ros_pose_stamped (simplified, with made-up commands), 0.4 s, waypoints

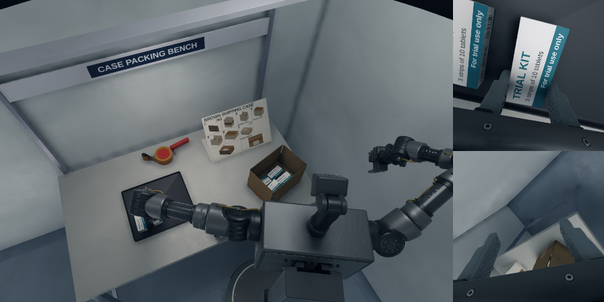R 525 -371 371, 38 0 -93, -93 0 -38, 80. L 255 690 41, 0 0 -100, 53 -85 0, 46. Base. Camera -330 277 1649, 55 4 -83, 10 -100 2
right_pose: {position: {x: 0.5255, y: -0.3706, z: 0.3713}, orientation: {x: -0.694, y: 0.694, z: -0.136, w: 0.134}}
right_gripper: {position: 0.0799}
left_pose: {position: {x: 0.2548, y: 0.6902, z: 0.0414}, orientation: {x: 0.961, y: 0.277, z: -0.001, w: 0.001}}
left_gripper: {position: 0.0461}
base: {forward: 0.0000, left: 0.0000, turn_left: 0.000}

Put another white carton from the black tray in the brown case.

right_pose: {position: {x: 0.5248, y: -0.3711, z: 0.3715}, orientation: {x: -0.694, y: 0.694, z: -0.136, w: 0.135}}
left_pose: {position: {x: 0.2974, y: 0.6577, z: 0.1169}, orientation: {x: 0.973, y: 0.233, z: 0.004, w: -0.004}}
left_gripper: {position: 0.0380}
base: {forward: 0.0001, left: 0.0000, turn_left: 0.000}
